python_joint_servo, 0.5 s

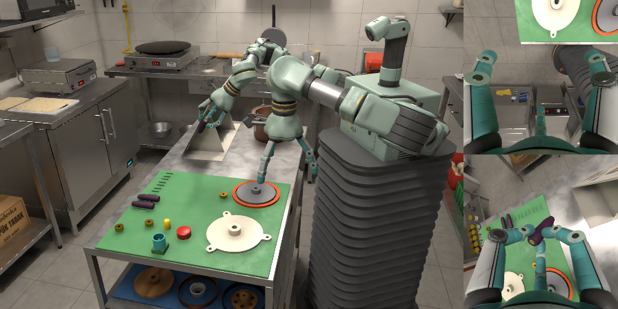R joints 118 46 -109 112 -142 99 32, 588 -282 240, 59 -24 -77, -81 -15 -57, 17, tips 0 -20 145, 9 5 143, -17 10 146. L joints 120 41 -96 91 -113 129 -85, 491 237 302, 0 0 -100, 0 -100 0, 142, tips 0 82 147, 71 -41 147, -71 -41 147. Torso joints 375. Base. Camera 823 1020 779, -22 -86 -46, -96 26 -3
right.servo_j([2.056, 0.799, -1.895, 1.954, -2.478, 1.726, 0.566])
right.gripper.move(0.017)
right.move_thumb(0.000, -0.020, 0.145)
right.move_index(0.009, 0.005, 0.143)
right.move_middle(-0.017, 0.010, 0.146)
left.servo_j([2.097, 0.709, -1.673, 1.591, -1.978, 2.257, -1.475])
left.gripper.move(0.142)
left.move_thumb(0.000, 0.082, 0.147)
left.move_index(0.071, -0.041, 0.147)
left.move_middle(-0.071, -0.041, 0.147)
torso.move(0.375)
base.move(0.000, 0.000, 0.000)

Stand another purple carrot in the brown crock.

right.servo_j([2.144, 1.162, -1.835, 2.300, -2.492, 1.939, 0.871])
right.gripper.move(0.002)
right.move_thumb(-0.001, -0.004, 0.138)
right.move_index(0.005, 0.003, 0.141)
right.move_middle(-0.001, -0.008, 0.134)
left.servo_j([2.096, 0.708, -1.673, 1.590, -1.979, 2.257, -1.476])
